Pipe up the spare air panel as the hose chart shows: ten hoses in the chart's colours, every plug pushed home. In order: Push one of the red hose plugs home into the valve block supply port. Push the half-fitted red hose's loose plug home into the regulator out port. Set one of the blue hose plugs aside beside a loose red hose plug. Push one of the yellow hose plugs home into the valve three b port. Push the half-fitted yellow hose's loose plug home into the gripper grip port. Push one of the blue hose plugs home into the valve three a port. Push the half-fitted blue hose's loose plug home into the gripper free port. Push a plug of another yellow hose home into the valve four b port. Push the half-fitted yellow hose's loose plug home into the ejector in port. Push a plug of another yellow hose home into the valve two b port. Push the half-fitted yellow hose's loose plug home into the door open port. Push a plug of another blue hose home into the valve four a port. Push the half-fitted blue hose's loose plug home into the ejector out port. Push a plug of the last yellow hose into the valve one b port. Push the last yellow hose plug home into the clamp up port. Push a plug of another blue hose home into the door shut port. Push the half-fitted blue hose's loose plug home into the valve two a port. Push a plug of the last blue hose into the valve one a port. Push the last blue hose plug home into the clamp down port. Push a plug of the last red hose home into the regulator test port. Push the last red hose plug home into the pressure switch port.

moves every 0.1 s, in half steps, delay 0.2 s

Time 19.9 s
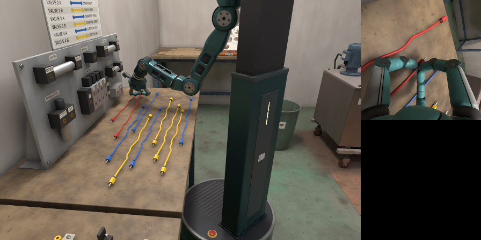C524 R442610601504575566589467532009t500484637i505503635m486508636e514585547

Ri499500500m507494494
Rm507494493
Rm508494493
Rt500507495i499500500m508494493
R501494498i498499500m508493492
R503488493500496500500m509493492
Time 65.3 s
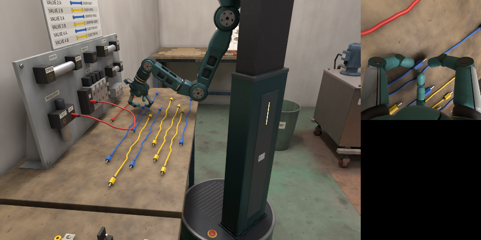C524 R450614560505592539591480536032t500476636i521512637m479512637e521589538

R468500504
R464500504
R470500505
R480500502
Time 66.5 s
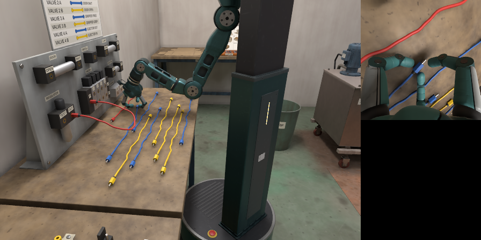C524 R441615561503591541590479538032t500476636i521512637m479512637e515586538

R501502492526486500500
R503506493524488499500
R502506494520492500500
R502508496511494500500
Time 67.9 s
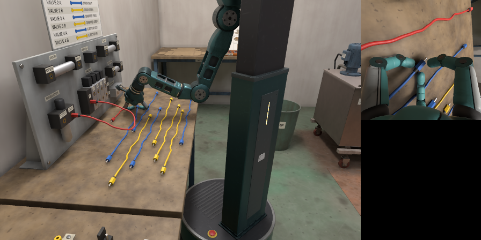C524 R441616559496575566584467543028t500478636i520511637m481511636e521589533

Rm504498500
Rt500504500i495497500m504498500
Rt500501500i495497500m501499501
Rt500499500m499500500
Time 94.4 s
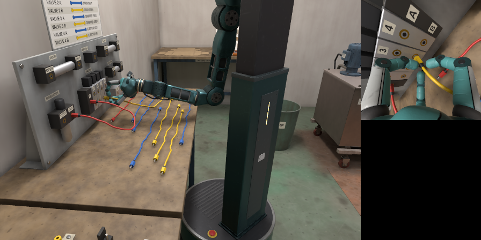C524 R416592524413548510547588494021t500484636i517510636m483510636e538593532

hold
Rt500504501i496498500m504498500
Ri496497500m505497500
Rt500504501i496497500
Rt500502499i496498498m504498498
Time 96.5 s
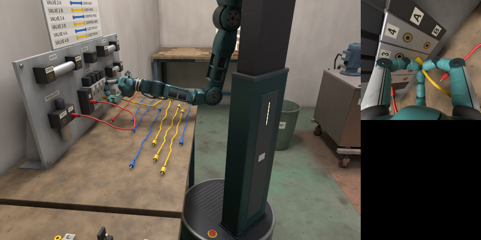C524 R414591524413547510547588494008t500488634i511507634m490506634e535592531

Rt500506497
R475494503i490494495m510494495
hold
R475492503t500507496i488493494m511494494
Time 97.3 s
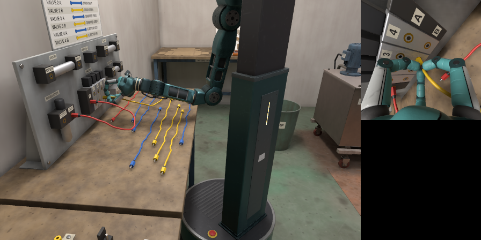C524 R414591524413548510547588494008t500489635i511507634m489506634e535592531

R493496501t500504498i492495496m508495496
Rt500503498i493496496m507496496
Rt500501499i494497497m505497497
R493498501t500500499i496498498m504498498
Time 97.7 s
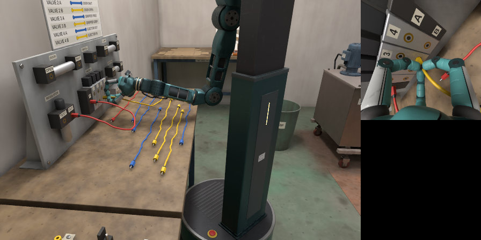C524 R414590524413548510547588494007t500490635i511506635m490506635e536592532

R497498501t500495501i501501500m498501500
R500498500t500488502i508504501m492505501
R502500501t500487502i510506501m490506501
R507500499m491505501
R512500498
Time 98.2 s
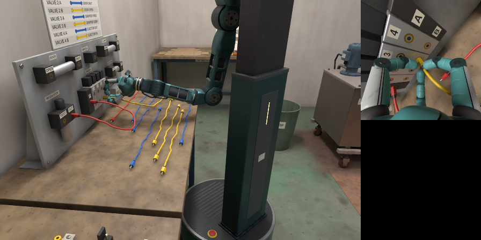C524 R414590524413547510547588494018t500482636i515508636m486508636e536592532

R514498497
R513494499
R516488498
R520480498500502500500
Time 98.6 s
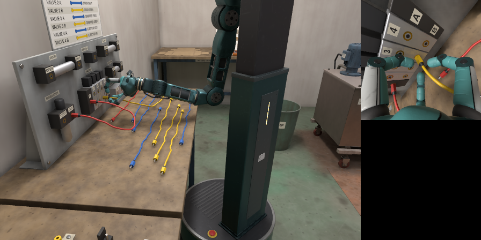C524 R417590524413547510547588494032t500476636i521512636m479512636e538593532

R527474507503502503500
R530470521508500506500
R530476543518498508500
R525488565527498509500
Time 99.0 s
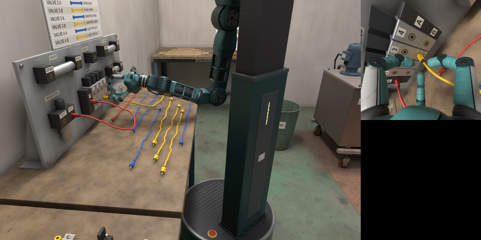C524 R422585525412546512546589495032t500476636i521512636m479512637e541593533

R525504575533496509500
R528514574535494510500
R534518570534492508500
R539520562535492504500
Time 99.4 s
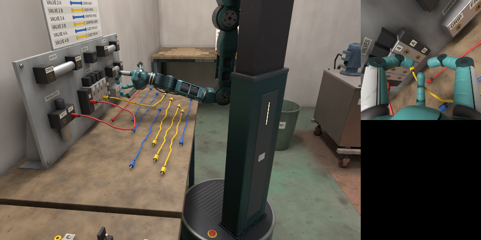C524 R427584539409537518539591515032t500476636i521512636m479512637e550593535

R541516552534490501500
R540512545533488499500
R535510541532486492500
R531510539530488484500
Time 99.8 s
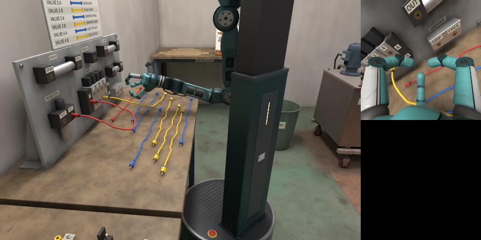C524 R436587552406529520535584541032t500476636i521512636m479512637e559593533

R528510546526494478500
R527510555522500472500
R527512559519506469500
R527516559518510468500
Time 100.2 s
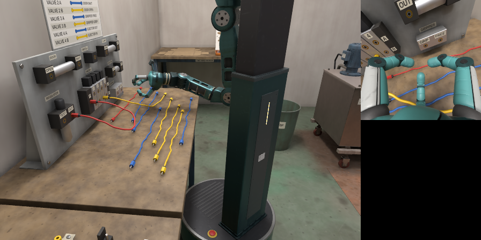C524 R443590562409536520541568561032t500476636i521512636m479512637e560593529

R526520556514512467500
R526522552512512466500
R528524548512512466500
R530524547512512466500
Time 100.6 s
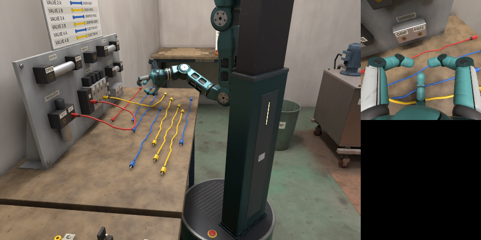C524 R449594575422554532559548564032t500476636i521512636m479512637e555593530

R530524543510514465500
R530522538510514465500
R530518536510514465500
R529514534512514466500
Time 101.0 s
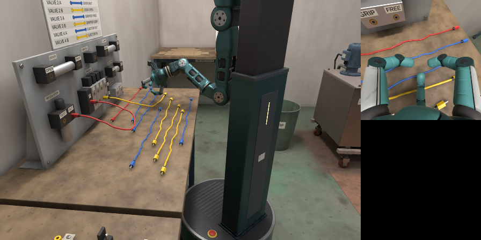C524 R456600585441568543575526561032t500476636i521512636m479512637e551593534

R529512529512514466500
R528508527509516467500
R530506528509518469500
R532504526509518469500
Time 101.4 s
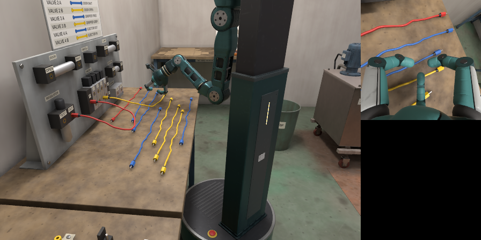C524 R463604593465576555584500554032t500476636i521512636m479512637e546593537

R533502525508520471500
R533500525508522475500
R528504522507518479500
R524510521504514484500
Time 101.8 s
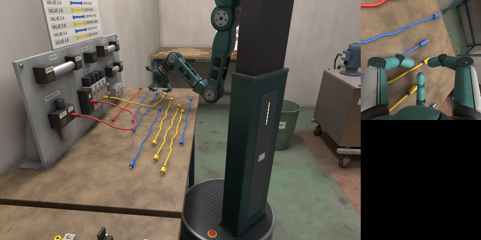C524 R471604599490577563589478540032t500476636i521512636m479512637e540593541

R516514518504510491500
R510518513502506494500
R506514507
R501506503
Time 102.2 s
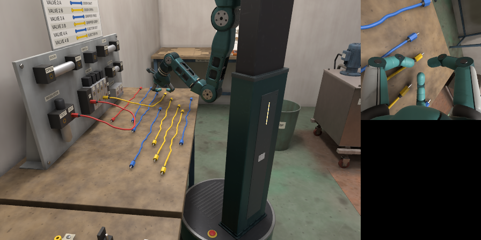C524 R476607603504575566589468531032t500476636i521512636m479512637e537592542

R500502500500500500500
hold
hold
R500506506500504500500
R499512513500510500500
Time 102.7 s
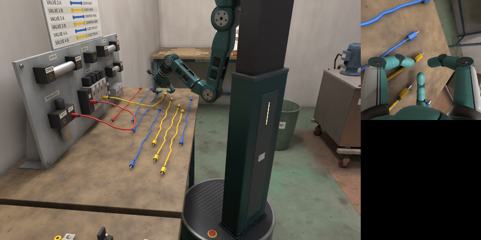C524 R476608604506575566589467530032t500476636i521512636m479512637e538592542

R499522519500512500500
R498530521500512500500
R500528515500510500500
R501524509500506500500
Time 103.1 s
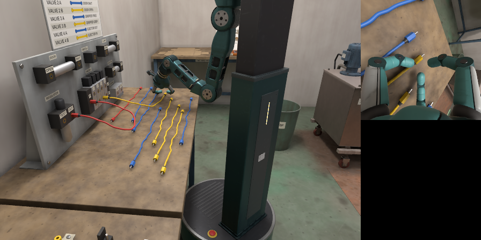C524 R476611606509575565591467525032t500476636i521512636m479512637e537592542

R502518505
R501512503
hold
hold
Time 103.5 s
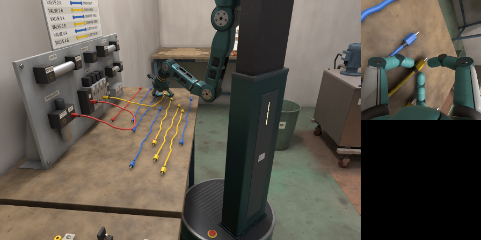C524 R476616609513575565592467520032t500476636i521512636m479512636e537592542

Ri497498501
hold
Ri497498501
Ri497498501
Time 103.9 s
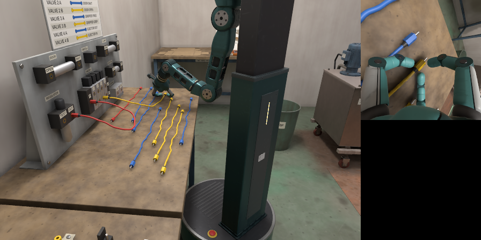C524 R476616609512575565592467520031t500476636i520512637m479512636e537592543

Ri497498501
Ri497498501
hold
hold
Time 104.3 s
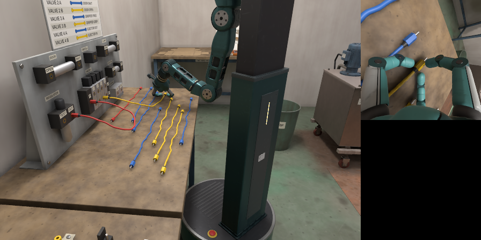C524 R476616609512575565592467520028t500476636i516509638m479512636e537592543

hold
Rt500505501i493496498m504498501
hold
Rt500505500i493496498m504498500
Rt500505500i494497499m504498500
Rt500504500i499499499m504497500
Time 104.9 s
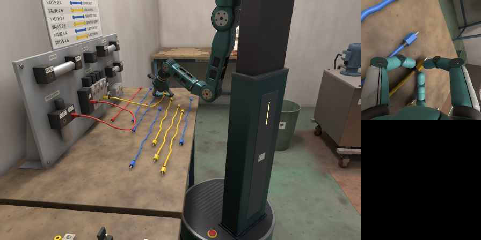C524 R476616609513575565592467520020t500480637i511506638m481511637e537592543

Rt500504500m504498500
Rt500500499m504497500
Rt500501499m501499499
R500506500500500500500t500503498i495497497m504498497
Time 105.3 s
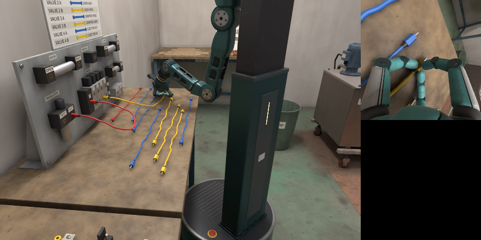C524 R476616609513575565592467520013t500484637i510506637m485509637e537592542

Rt500504498i494496496m505497496
hold
Rt500505497m506496495
Ri495497497m507496495
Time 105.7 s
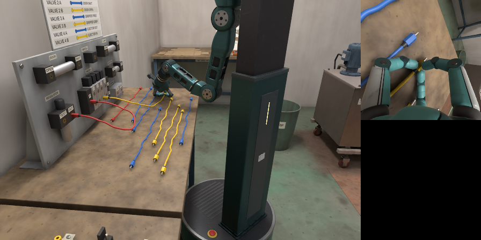C524 R476616609513575565592467520012t500484636i509505636m485508637e537592542

Rt500506496m508495494
R500502500
R501492498t500507495i496497499m509494493
R500482500
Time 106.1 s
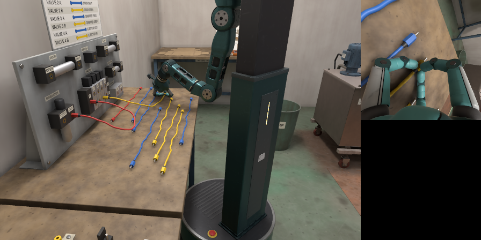C524 R476616609513575565592467520010t500484637i506504633m486508636e537592542

R500472500i499499501m509494493
R500470500t500506496i501500502m508495494
R500472500m508494494
R500480500m507494494
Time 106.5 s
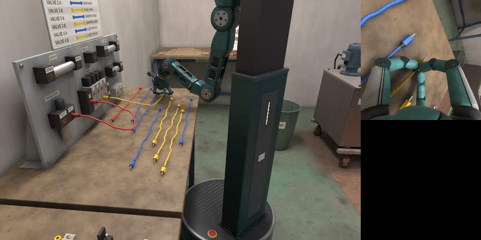C524 R476612609513575565592467520008t500484637i504503633m486508636e536592543

Rm507494494
Rm507494494
Rm507494494
Rm507493494
Rm507493493
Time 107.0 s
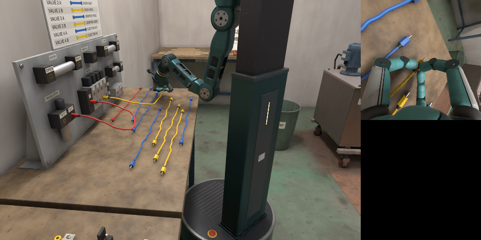C524 R476609609513575565592467520009t500484637i505503635m486508636e534592544

Ri501500501m507493493
R498496499t500507495i500499501m508492493
R498490499500498500500i499499500m508492492
R493486495500492500500t500508494i499499500m508492492
R485484489500484500500m508492492
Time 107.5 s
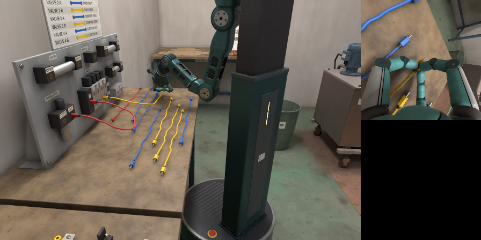C524 R476608609513575565592467520009t500484637i506503635m486508636e534591544

R476486484500478500500m508492492
R471488481500472500500i500499500m508492492
R466492477500468500500m508491492
R467494475500468500500m508491492
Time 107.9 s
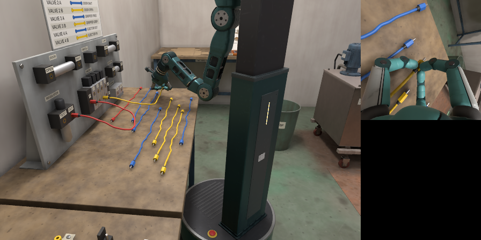C524 R473605607505575566590467530009t500484637i506503635m486508636e533591544

R467496475502466501500m509491492
R465496475501466503500i500500501m509491492
R465496475501466503500m509491492
R465494475502466501500m509491492
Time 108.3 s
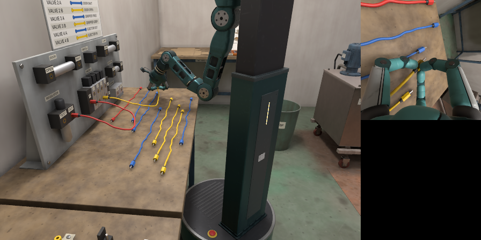C524 R465604601489574566579467551009t500484637i506503635m486508636e533591544

R465494475502466501500t500509493m509491491
R466496473501466503500m509490491
R468496474501466503500m509491492
R468496474501468503500m509491492
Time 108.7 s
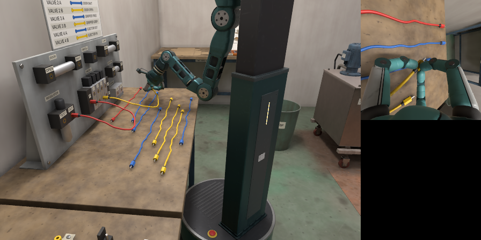C524 R457602596471573562564466569009t500484637i506503635m486508636e532591544

R468496474501468503500i499499500m510490491
R466494473504466502500i500499500m509491491
R468492474503466503500m509490491
R468494472503466503500m509491491
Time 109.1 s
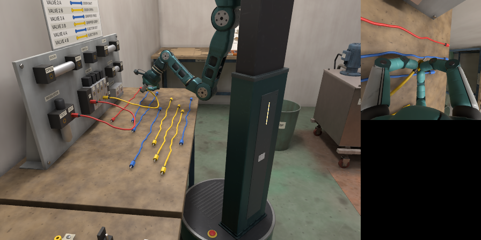C524 R449602589455571554546466582010t500484637i506503636m486508636e531591545

R470496474503466503500m509491492
R470494472503466503500m509491492
R470494472501466503500m509491492
R470494472501466503500i500500501m509491492
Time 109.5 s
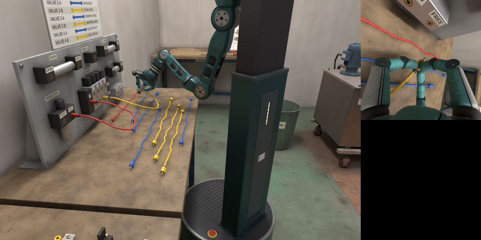C524 R442600583441569542524465590010t500484637i506503636m486508636e528590547

R471496475503466503500m509490491
R472496473503466503500m509491492
R471496475502468505500m509491492
R468498478500472504500m509491492
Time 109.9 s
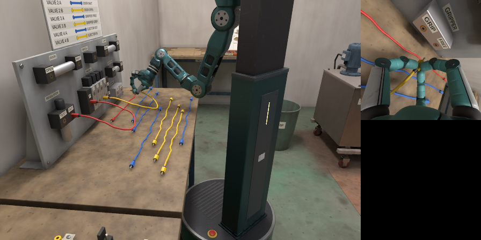C524 R435599576430566527501463593010t500484637i506503636m486508636e524588549

R466502484501478503500m509491492
R466506488501484503500m509491492
R471508492499490502500m509491492
R479508498500494500500m509491492
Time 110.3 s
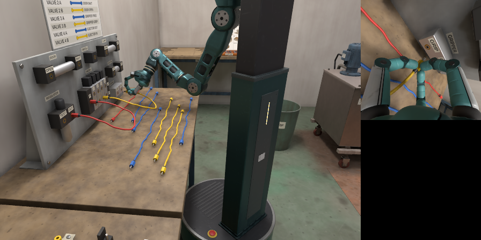C524 R428599571424564513483462591010t500484637i506504636m486508636e519586551

R487504501m509491492
Rm509491492
Rm509491492
Rm509491492
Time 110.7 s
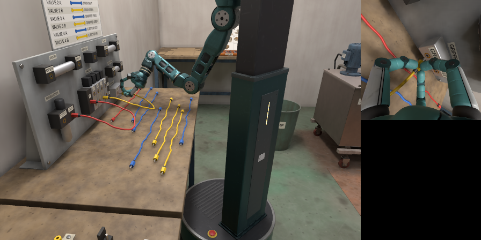C524 R423600570423563508478461589010t500484637i506504636m486508636e516585553

Rt500508494m509491492
Rm509491492
R501498498500500504500m509491492
R502492496502498512500m509491492
R500490496502498512500m509491492
R497494497m509491492
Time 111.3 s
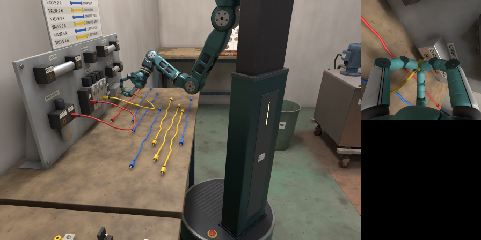C524 R423600570422562508479461589010t500484637i506504636m486508636e516585552

R494498500m509491492
R495502502m509491492
R496504505m509491492
R496504505m509491492
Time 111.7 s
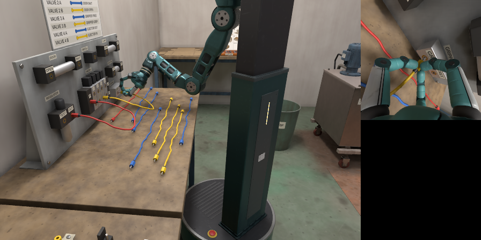C524 R422599569419558508480459589010t500484637i506504636m486508636e518586552

R497502503m509491492
R497502501m509491492
R497502501m509491492
R497502503499500502500m509491492
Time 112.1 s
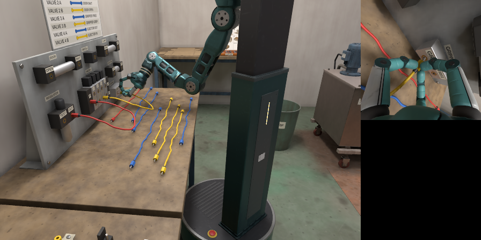C524 R421599570419558508480459589010t500484637i506504636m486508636e517585552

R497500501500500504500m509491492
R498500499501500509500m509491492
R498498499502500512500t500508495i497498496m508491493
R498498499503500514500t500505497m506495496
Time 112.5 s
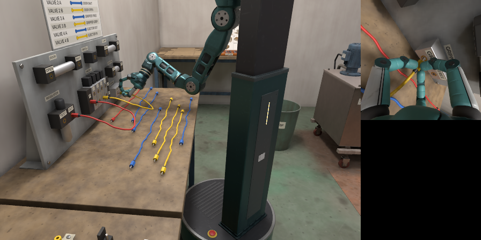C524 R421600570418557508481459589010t500484636i506504636m486508636e517585552

R498498499m506494495
R497498501500500504500m506494496
Rt500506496m506494495
Ri499499499m507493494
